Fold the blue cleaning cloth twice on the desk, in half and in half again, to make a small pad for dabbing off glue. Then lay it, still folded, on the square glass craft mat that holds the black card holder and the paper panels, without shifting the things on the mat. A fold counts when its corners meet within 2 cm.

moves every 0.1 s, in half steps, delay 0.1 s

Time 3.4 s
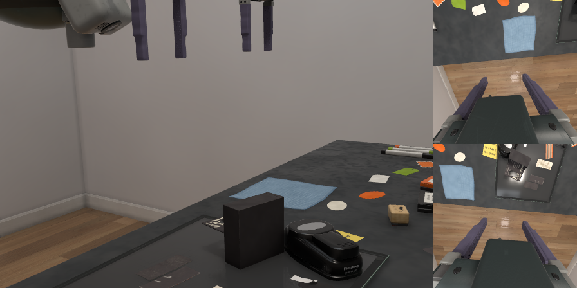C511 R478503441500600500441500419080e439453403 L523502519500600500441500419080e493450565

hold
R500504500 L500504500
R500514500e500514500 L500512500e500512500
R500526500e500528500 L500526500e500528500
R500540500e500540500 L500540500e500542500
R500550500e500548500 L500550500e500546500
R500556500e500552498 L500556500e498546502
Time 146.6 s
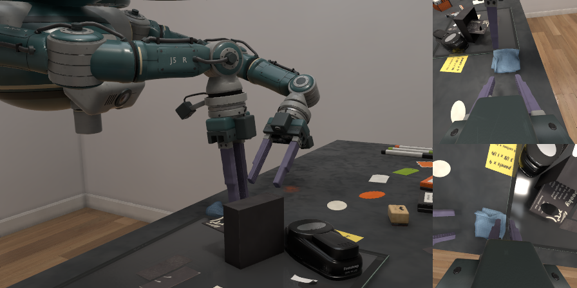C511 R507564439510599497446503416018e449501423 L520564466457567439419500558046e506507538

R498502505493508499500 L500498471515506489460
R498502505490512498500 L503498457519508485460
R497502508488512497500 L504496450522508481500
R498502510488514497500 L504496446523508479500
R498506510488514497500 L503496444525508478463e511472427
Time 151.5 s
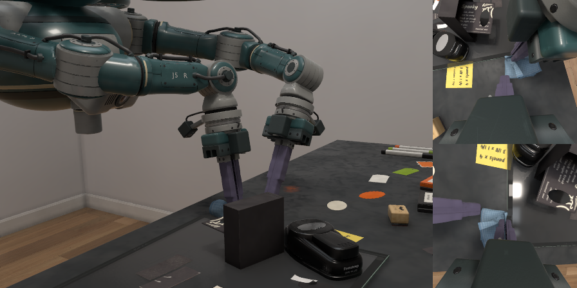C511 R506571442512598484434496425003e449505428 L521566448470589466425500566000e509501515

R496486495526494490500 L490488561476490520540
R493484490531492491500 L490494561476490520540
R492486486530492489500 L490494552479492518540
R491486484528492490500 L493494543483494516538
R490490487523494492500 L495496528487496510500
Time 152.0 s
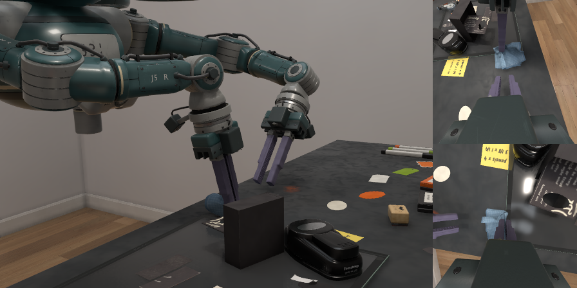C511 R505567440521597508439520423003e443507413 L519562463460574446420500560022e508504534

R491492491519494494500
R495496494514496496500 L499500503
hold
hold
hold
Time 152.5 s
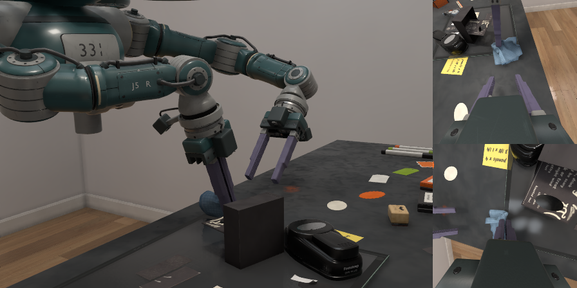C511 R503566438524595521443531424003e437510406 L519561465459571443419500559046e506504539

hold
R498500495504500494500 L494500492501500502500
R492498488508498488500e471506469 L487500486499500503500
R487498482512496482500e454510457 L483500481e501496497
R486498478514494478500 L481500482
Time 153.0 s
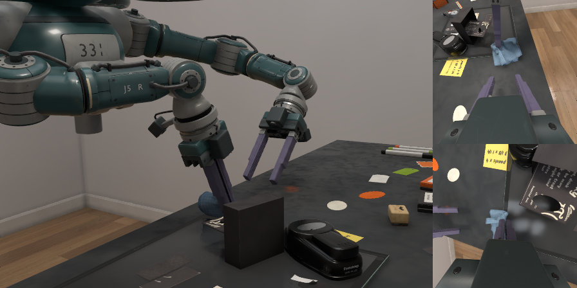C511 R503566437528593523445535424003e434510403 L518561464458570443419500559046e507505538

R485500476517492475500 L483498481498498501500
R483500472516492473500 L480498480497500503500
R481502471516492473500 L480498480497500503500
R481506471516494473500 L482498479496500502500
R481510471514494478500 L486500482
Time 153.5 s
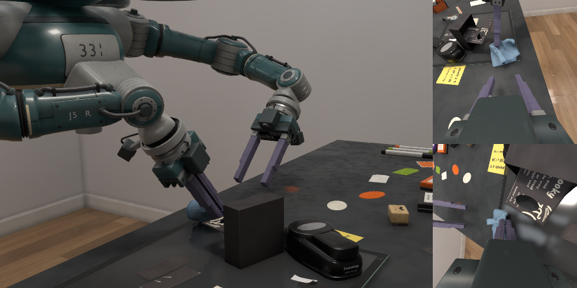C511 R498566430546580538460557428003e419515393 L513561459457568441419499559046e507505537

R481510471512496482500 L486500484498500501500
R483512472506498489500 L488500488
R484512479 L488498488499500503500
R490508487
L498500496
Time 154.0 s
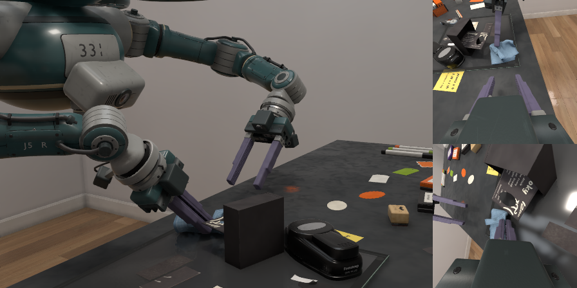C511 R494569424553572544469565431003e408519391 L509561455456567440419499558046e507505537

hold
hold
hold
R500500500500500500513
hold
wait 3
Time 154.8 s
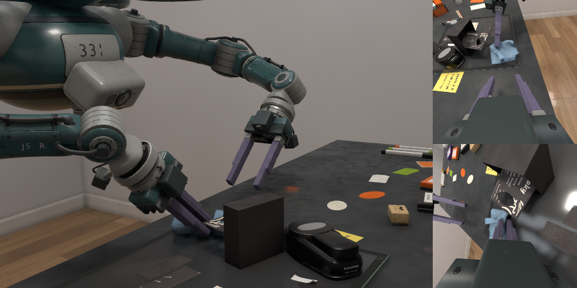C511 R494569424553573544468565431012e407519390 L509561455456567440419499558046e507506536

hold
R501500502
R500498504
hold
hold
R494494496
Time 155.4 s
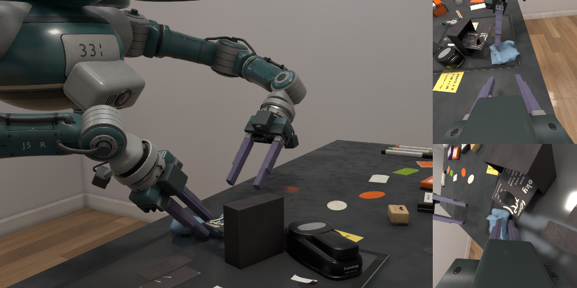C511 R494568424553573544468565431016e407519390 L509561455456567440419499558046e507506536

R484484488
R474474481499500503500
R470470481494502507500
R474468485488502512500
R481470491482504519500
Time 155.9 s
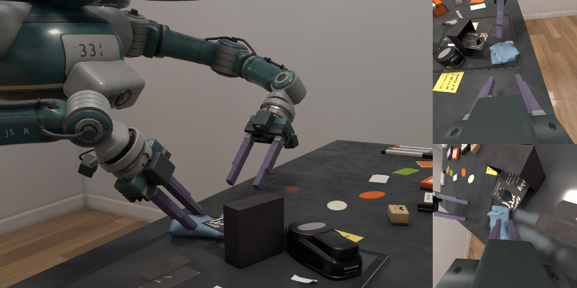C511 R489564421552574542467563430016e403516388 L509561455456567440419499558046e507506536

R485474496477504523500
R488474497476506526500
R487474495476506526500
R485474496476506526500
R485474496477504523500
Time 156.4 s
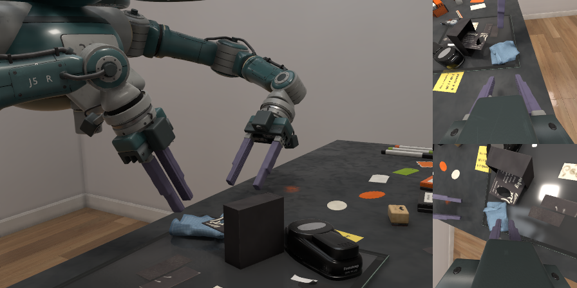C511 R485557420538589526454543422016e410509386 L509561455456567440419499558046e507506536

R487476495478504521500
R489480496481504517500
R492484497485504515500
R495490498490502511500
hold
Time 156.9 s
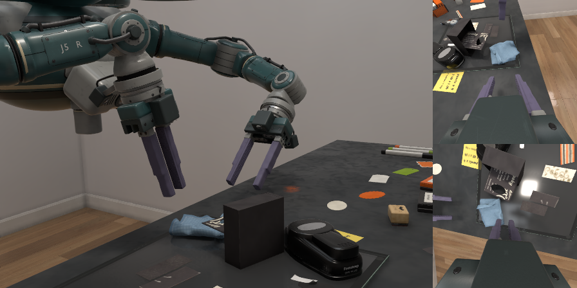C511 R482552419524597509445521419016e419502389 L509561455456567440419499558046e507506536

hold
hold
R509508516502494499484 L501498487505498496460
R520516530504486498500 L503498472511494491460
R529524542504480498500e530504519 L505498458518492487460
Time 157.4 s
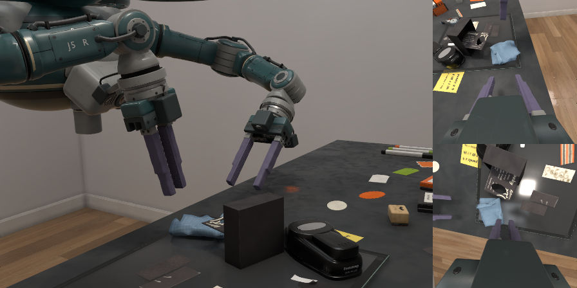C511 R482552419521597507445518418016e421502389 L509561454457568441419499558046e507505536

R534526546505478498500e532508523 L506498454522490486500
R535528548505476498500 L506496449524490485460
R534532546505476498500 L505498452521490484500
R531536541505480496500 L502508451518490486500
R525540532503486497500 L496520451515492489500
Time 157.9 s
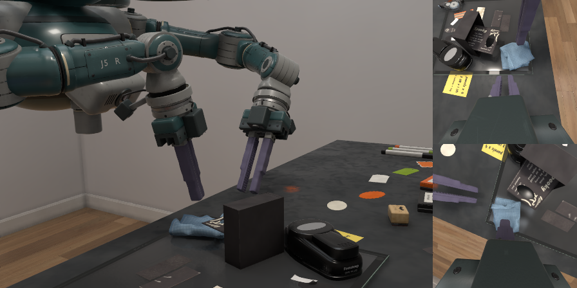C511 R490558430520597515462522410000e429505396 L510560443470582451414499552013e510501524

R518542521502492499500 L487536456510496493500e496504441
R511542510 L483546462e492512453
R506536504 L484546470
R503528503 L486536478
R503516501 L492518488
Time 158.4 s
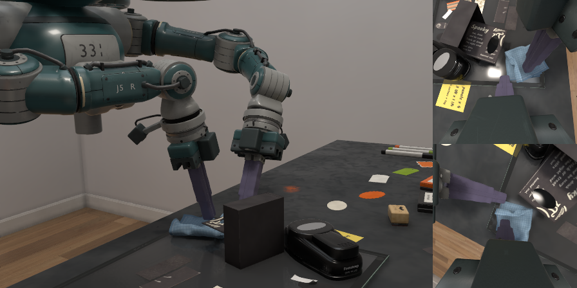C511 R494569435520596518468524408000e432510401 L508569432476587457413500549000e509502511

R502506499499500498500
L500500500
R500500500
hold
hold
L500502500
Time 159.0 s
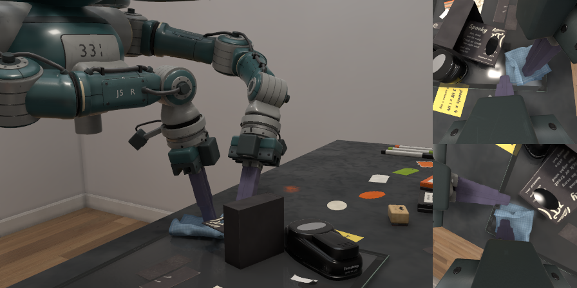C511 R495570435520596518469523408000e432511401 L507571431476587456413500549000e508503509

R500502500 L500504500
R502502499
R504502498 L500504500
R505500498
R509498496
R511498495
R513500494
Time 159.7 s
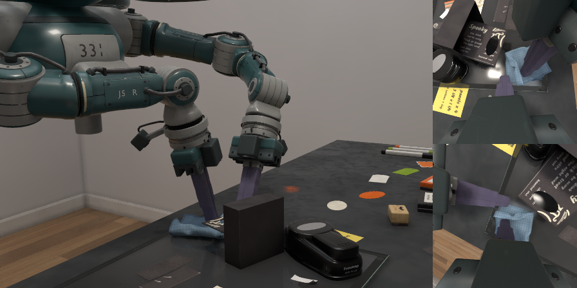C511 R496570435520596518469524408000e433511402 L507571431476587456413500549000e508504509

R512500492
R510500493
R506500495
R505500498
hold
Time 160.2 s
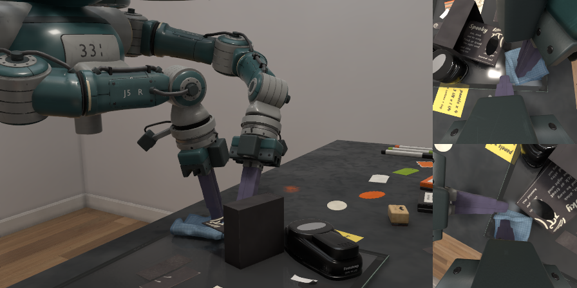C511 R499570433520596518469523408000e435510403 L507571431476587456413500549000e508504509

hold
R500500500
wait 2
R502500499
hold
R504500500
R504500500
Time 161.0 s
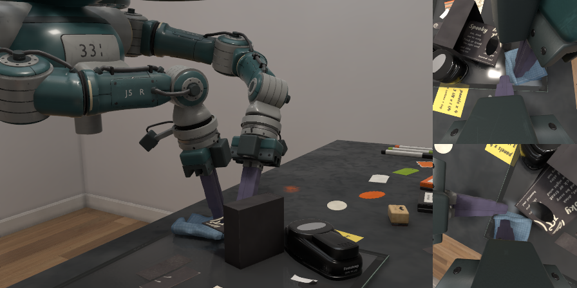C511 R499570433520596518469523408000e435510403 L507571431476587456413500549000e508504509

R504500500
R504500498
hold
hold
hold
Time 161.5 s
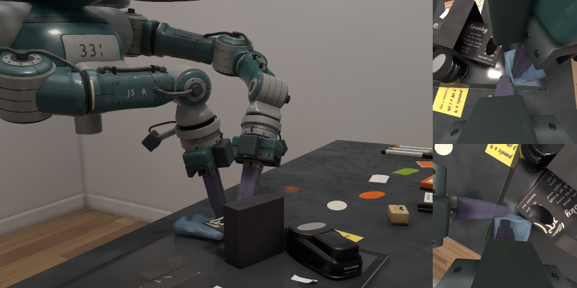C511 R500570433520596518469523408000e436510404 L507571431476587456413500549000e508504509

L503490507
L508476514
L516464526495502502500
L520460539488504508540
R502498499 L516464556482508513540
R505496498 L510470568477510517540
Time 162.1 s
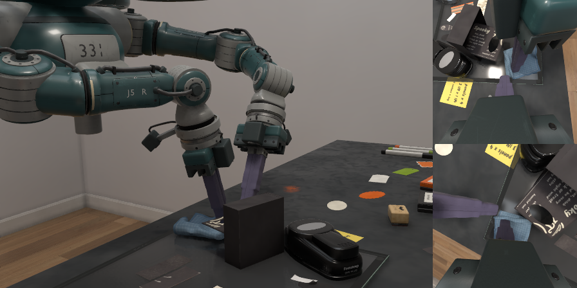C511 R500570433521596518469523408000e436510404 L510565436474585454413501550000e509502516

R507492497 L500482570475512518540
R507488497 L494494566476512515540
R505484498 L489500555482510513539
R503480497 L491500543485506511500
R499472498 L495500524492504506500
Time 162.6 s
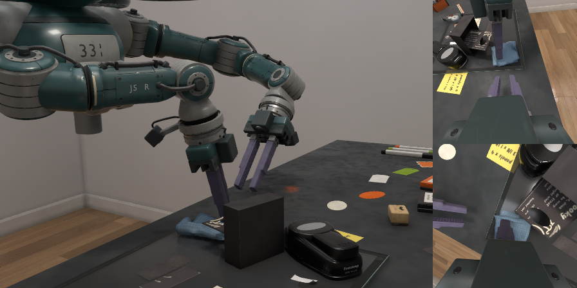C511 R502568432520596518469524408000e437508405 L510561452460570442418500557025e508505534

R493462499 L498500510
R478454495
R465450485
R450452476
R443460471e453480453
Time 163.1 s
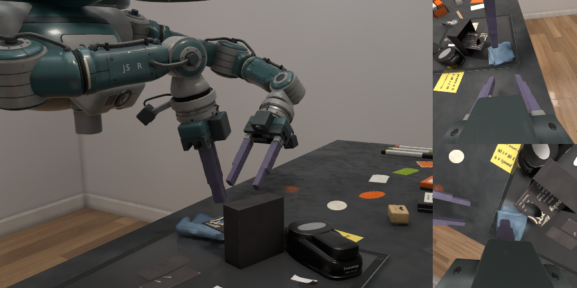C511 R498558431521596517469524408000e434505400 L509561455457567440419500558046e507506537

R448468471
R458476475
R476488486
R489496496
hold
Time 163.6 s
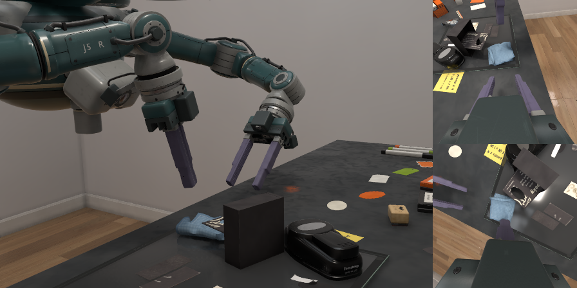C511 R487551425521596517468524408000e425501392 L509561455457567440419500558046e507506537

R500500500
hold
R502506510497500503500 L498500496504498498460
R505518526493500510500 L495500489510494493460
R509532544489502516500 L491502480517492490460
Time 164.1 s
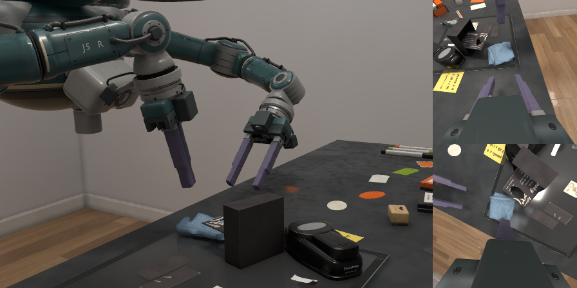C511 R487551425520597517468523408000e425501392 L509561455457568440419500558046e507506537

R512542556487502519500 L489502474523490488460e513472475
R512548556487502519500 L486500469526488484500
R509552549489500516500 L486500469528486483500
R506550532493500510500 L485502467528486483500
R502546519 L485504467528486483500
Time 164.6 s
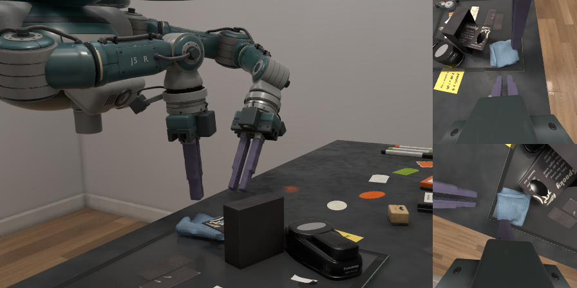C511 R490561437505600507465509407000e438504405 L506561448471582451414499550005e509500530

R501536506 L485512465522490486500
R500528504 L484526463514494492500
R500520504 L485534465
R500518504 L488532473502498499500
R499512503 L496522480
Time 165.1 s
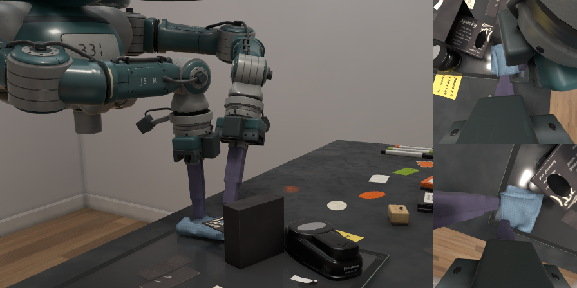C511 R490570440504600506465507407000e440508408 L502566440482591463410500544000e510498516

L509512485
L516506486
L517506490
L514506492
L513508494
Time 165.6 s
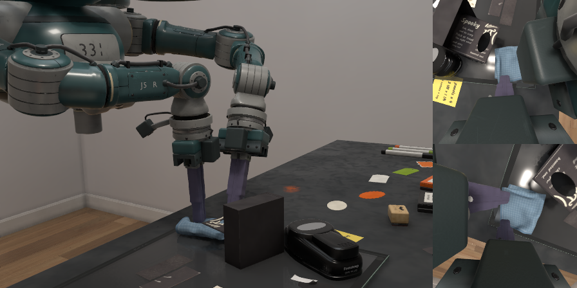C511 R490571440504600506465507407000e440508409 L504569436482591463410500544000e509500511

L511508495
L506510495
hold
L502504499
hold
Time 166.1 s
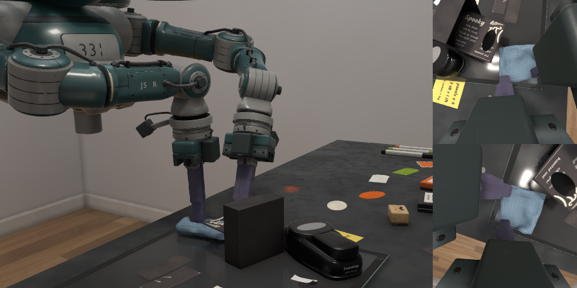C511 R490571440504600506465507407000e440508409 L506571434482591463410500544000e508502509

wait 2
R500488500
R500472500
R498452496 L503490501
R493438490500500500540 L503478503
R484432468505500496540e479466459 L509464509496502502500
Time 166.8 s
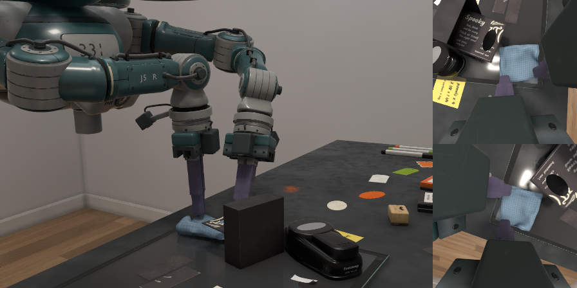C511 R490567440504600506465507407000e440506408 L506571434482591463410500544000e508502510

R474436446510502493540e454470437 L513458520492504506540
R468442433514502492540 L518456536484508509540
R470450437512500492540 L517462549480512513540
R475462448510500493540 L513474560478514514540
R480472461506500495540 L508484562476514515540
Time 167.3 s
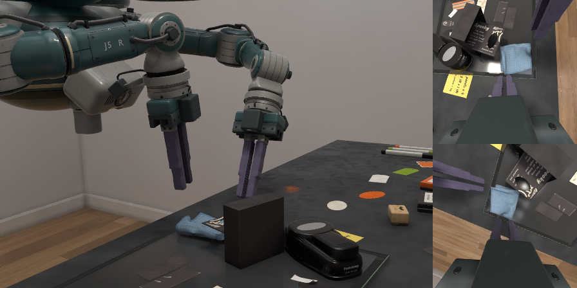C511 R485553430509599513465515408014e429500395 L509562439477588457412500547007e510499520

R487484475504500498540 L503492560476514515540
R496494491502500499540 L500496555480512513540e489508555
R499500498500500500535 L500498544483510510540
R500500500 L499498533486508508533
L497500519
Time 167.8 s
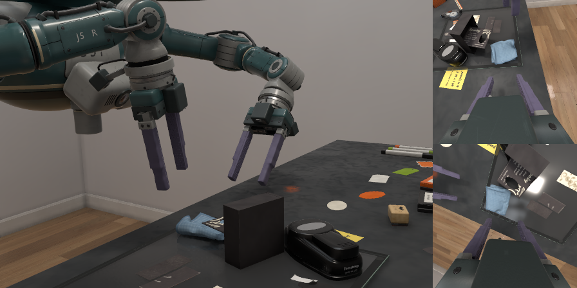C511 R481548423513598517466520408063e424499390 L511558455462574444418500557056e508502536

L499500507
hold
hold
hold
hold
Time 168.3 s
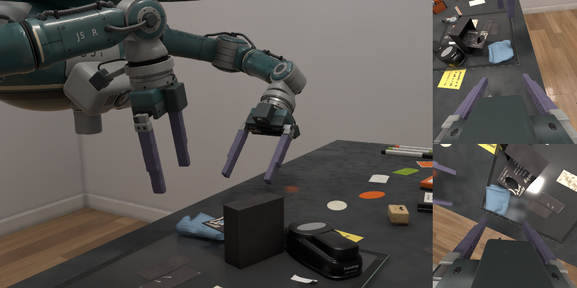C511 R481548423513598517465520408080e424499391 L511558457459571443419500559080e507503538

hold
hold
hold
hold
hold
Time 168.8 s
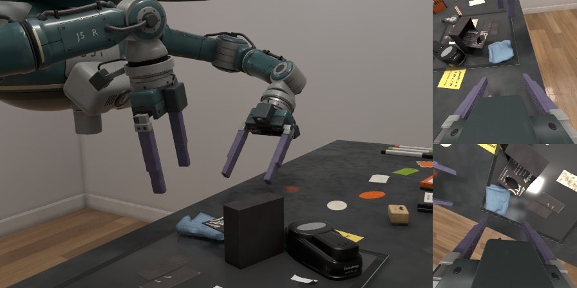C511 R481548423513598517465520408080e424499391 L511558457459571443419500559080e507503538

done
